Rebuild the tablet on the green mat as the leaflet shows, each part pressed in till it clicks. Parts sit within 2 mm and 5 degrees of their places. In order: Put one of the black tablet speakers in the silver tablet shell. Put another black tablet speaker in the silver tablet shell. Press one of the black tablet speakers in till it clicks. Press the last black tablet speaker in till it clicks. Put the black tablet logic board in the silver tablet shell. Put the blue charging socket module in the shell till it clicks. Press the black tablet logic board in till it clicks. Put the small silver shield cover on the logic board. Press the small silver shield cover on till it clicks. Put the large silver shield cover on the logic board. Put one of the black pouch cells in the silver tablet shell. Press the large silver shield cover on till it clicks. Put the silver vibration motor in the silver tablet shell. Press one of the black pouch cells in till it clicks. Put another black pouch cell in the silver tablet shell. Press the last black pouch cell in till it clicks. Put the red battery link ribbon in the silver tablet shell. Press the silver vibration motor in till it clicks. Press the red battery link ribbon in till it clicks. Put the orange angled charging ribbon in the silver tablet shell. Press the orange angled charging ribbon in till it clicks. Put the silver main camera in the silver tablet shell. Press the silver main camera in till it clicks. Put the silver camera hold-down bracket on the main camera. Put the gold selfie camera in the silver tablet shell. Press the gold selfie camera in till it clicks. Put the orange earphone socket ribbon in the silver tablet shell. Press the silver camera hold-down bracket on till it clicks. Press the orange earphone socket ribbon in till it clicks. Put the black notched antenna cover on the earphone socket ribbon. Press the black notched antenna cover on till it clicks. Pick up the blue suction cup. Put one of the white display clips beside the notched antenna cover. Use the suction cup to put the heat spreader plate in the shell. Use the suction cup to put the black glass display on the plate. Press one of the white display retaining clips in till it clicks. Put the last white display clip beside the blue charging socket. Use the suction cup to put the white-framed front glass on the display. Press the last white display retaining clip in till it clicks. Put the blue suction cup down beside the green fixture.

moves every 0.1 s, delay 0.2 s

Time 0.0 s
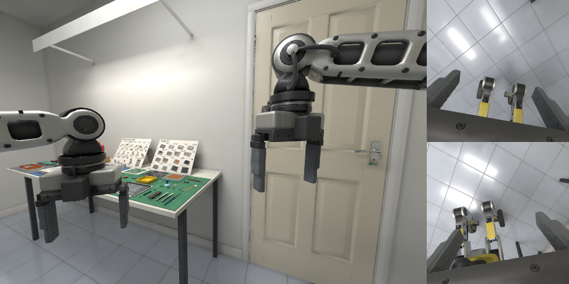C506 R533528312500600500595500532110e592493275 L436555316500600500595500533110e399511255 E481506

hold
E505510
E519536
E537570
E552599
E559612
E555604
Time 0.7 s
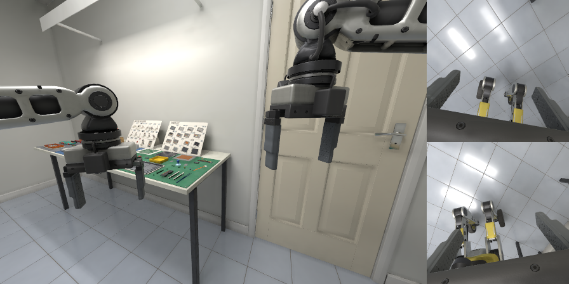C519 R543522307500600500598500521110e597487263 L447549323500600500598500521110e404505267 E488519

E541577
hold
hold
hold
hold
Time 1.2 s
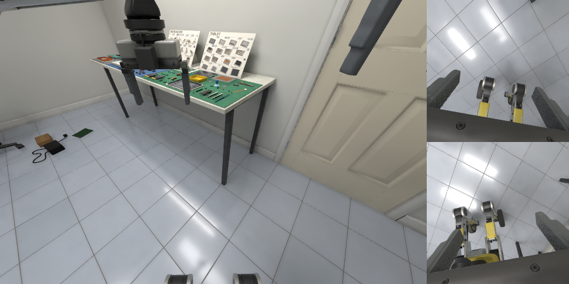C541 R559513298500600500600500500110e603477244 L468539334500600500600500500110e414496287 E500541

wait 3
B502500502
B506500508
B513500516
B521500525
B528501534
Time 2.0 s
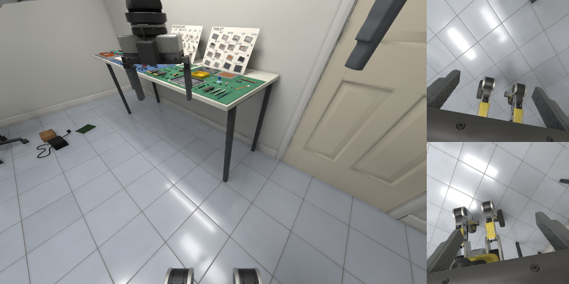C542 R559512298500600500600500500110e603477246 L469539334500600500600500500110e414496288 E500541

L499501501 B535502542
R499500501 B541502550
B546502557
L500500500 B551503563
R499500500 B556504568
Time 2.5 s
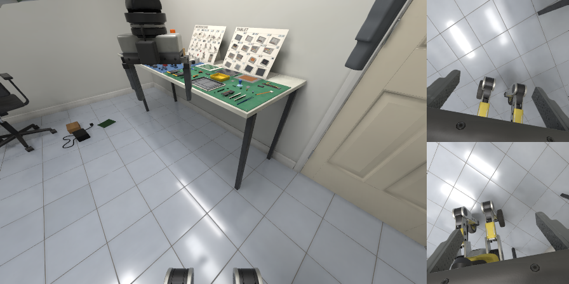C542 R559512298500600500600500500110e602477249 L469539334500600500600500500110e413496288 E500541

L499500500 B560504573
B563504577
B565505581
B567505583
R499500501 B568505584
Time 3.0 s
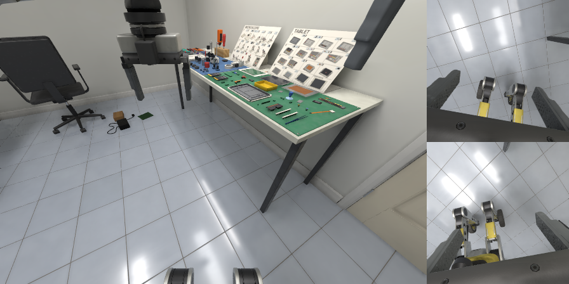C542 R559512298500600500600500500110e602477251 L468539334500600500600500500110e412496288 E500541

B569505584
B568506584
B567506582
B564505579
B561504576
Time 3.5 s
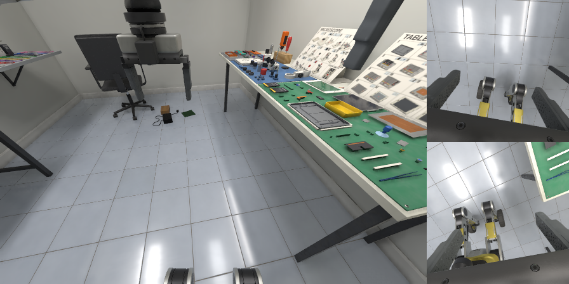C542 R559512298500600500600500500110e601477251 L468539334500600500600500500110e412496288 E500541

B558504572
B554503567
B550502561
B544502554
B538502547
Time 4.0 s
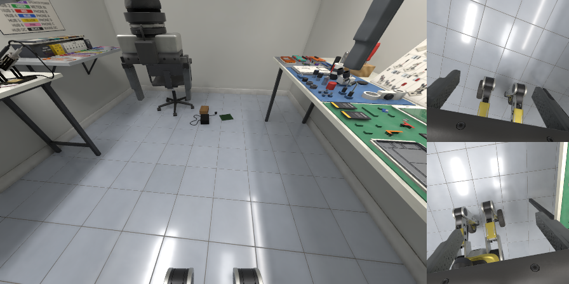C542 R559512298500600500600500500110e602477249 L468539334500600500600500500110e413496288 E500541

R500499499 B532501539
B525501531
R501500499 L501500500 B518500522
B511500514
R501500498
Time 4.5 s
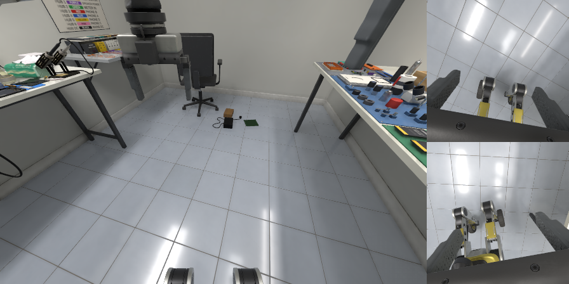C542 R559512298500600500600500500110e602477245 L468539334500600500600500500110e414496288 E500541

L501500500 B502500497
B504500491
B507500485
B510500480
L501500500 B512500474
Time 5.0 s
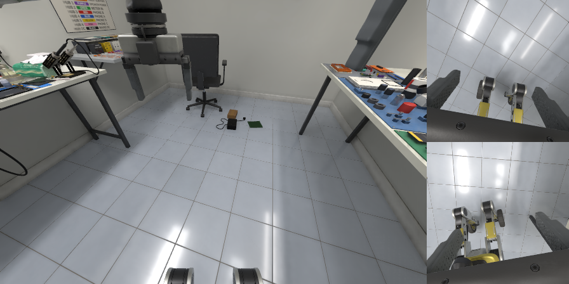C542 R559512298500600500600500500110e603477244 L469539334500600500600500500110e415496289 E500541

R501500500 B515499468
B517499463
B519499458
B521499452
B524499447
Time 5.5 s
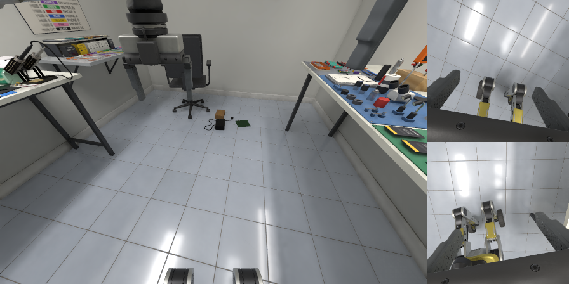C542 R559512298500600500600500500110e603477243 L469539334500600500600500500110e416496290 E500541

B526499443
B528499439
B530498434
L501500500 B531498430
B533498427
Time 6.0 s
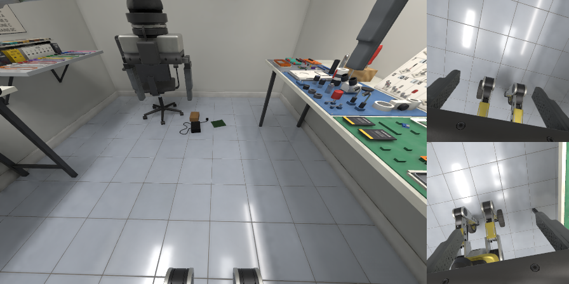C542 R559512298500600500600500500110e604477243 L469539334500600500600500500110e417496292 E500541

B534498424
B536497421
R501500500 B537497419
B538497417
B538497415
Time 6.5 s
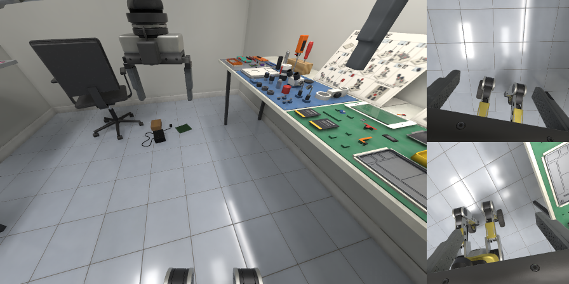C542 R559512298500600500600500500110e604477243 L469539334500600500600500500110e417496292 E500541

B538497414
L501499500 B539497413
B540497412
B540497412
B539497413
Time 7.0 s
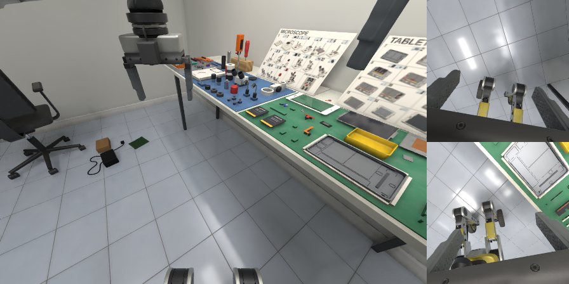C542 R559512298500600500600500500110e604477243 L469539334500600500600500500110e418496293 E500541

B539497414
B538497414
B538497416
B537497418
B536497420
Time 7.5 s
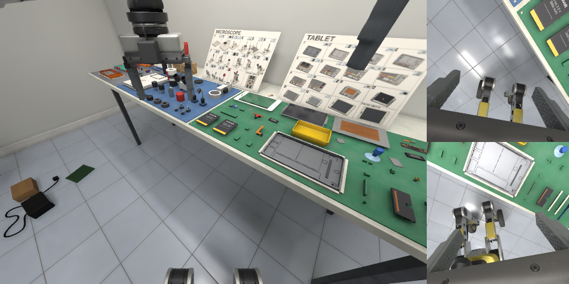C542 R559512298500600500600500500110e604477242 L469539334500600500600500500110e417496292 E500541

B535497423
B533498426
B532498429
B530498433
L500500500 B529498437
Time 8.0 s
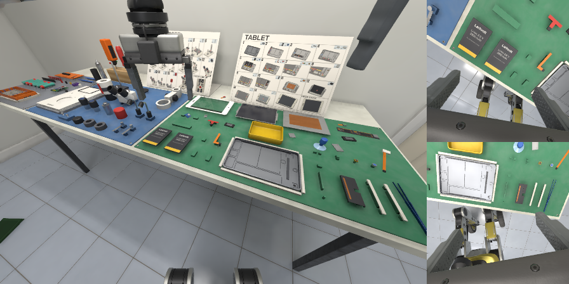C542 R559512298500600500600500500110e604477243 L469539334500600500600500500110e417496292 E500541

B526499441
B524499446
L499500499 B522499451
B520499456
B518499460
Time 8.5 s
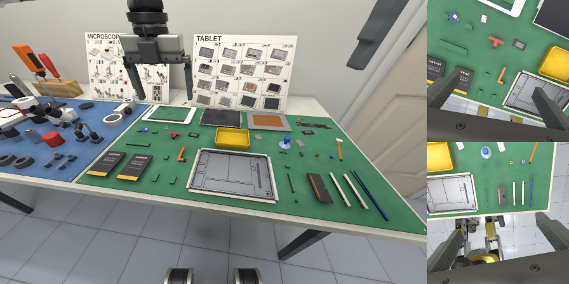C542 R559512298500600500600500500110e603477244 L469539334500600500600500500110e415496288 E500541

R499500500 B516500466
L500500500 B513500472
B510500478
B507500483
R500500500 L499500500 B505500489
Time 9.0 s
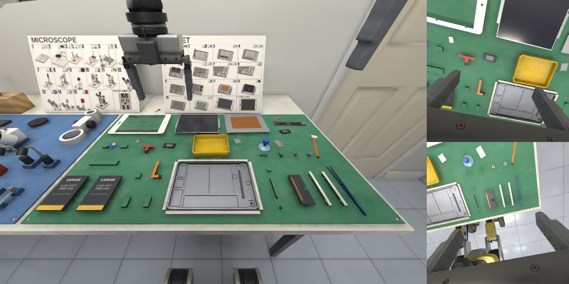C542 R559512298500600500600500500110e603477244 L469539334500600500600500500110e415496289 E500541

B502500495
hold
hold
hold
hold
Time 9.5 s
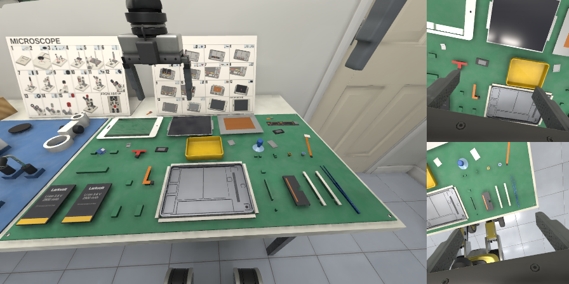C542 R559512298500600500600500500110e603477244 L469539334500600500600500500110e414496288 E500541

R500501500 L500501500
R500507500e500507500 L500507500e500507500
R500516500e500516500 L500516500e500516500
R500523500e501522500 L500523500e500522500
R500525500e501523500 L500525500e499523501
R500524500e501522500 L500524500e499522500
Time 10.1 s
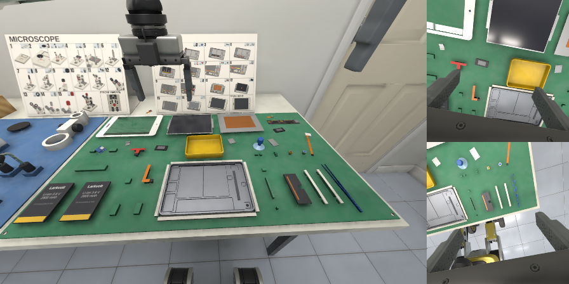C542 R559513298500600500600500500110e603478244 L469540334500600500600500500110e414497288 E500541

R500519500e499520500 L500519500e500520500
R500511500e498515500 L500510500e501514499
R500503500
hold
hold
